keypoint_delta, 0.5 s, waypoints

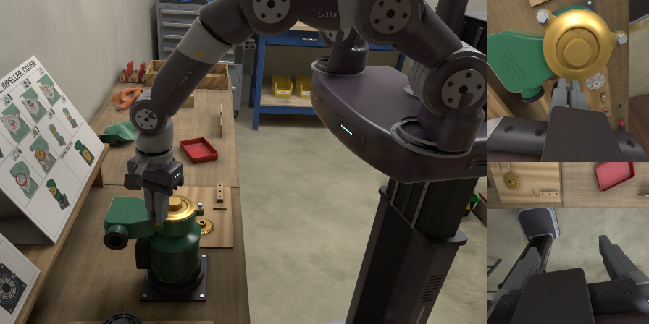R 20 341 1124, 0 100 0, -23 0 97, 94. L -140 514 655, 0 100 0, 91 0 -41, 9. Base. Camera 732, 3 50 86, 100 -6 0

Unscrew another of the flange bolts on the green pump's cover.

R500500500 L500500500490500525513500475 B500500500
